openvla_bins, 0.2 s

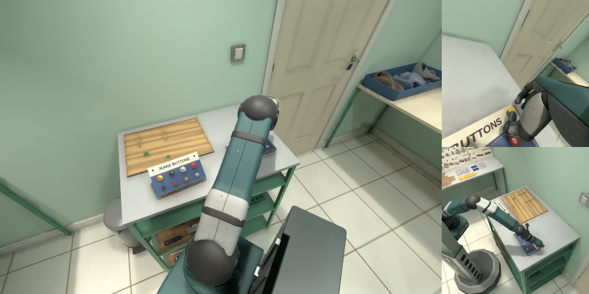R 226 -69 1058, -15 60 78, 60 -58 56, 11, tips 18 29 106, 18 65 107, 7 44 74. Base. Head -60 46. Camera 748, 0 -70 -72

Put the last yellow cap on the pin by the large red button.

129 125 125 121 124 110 28 128 128 128 128 128 128 128 128 128 128 128 128 128 128
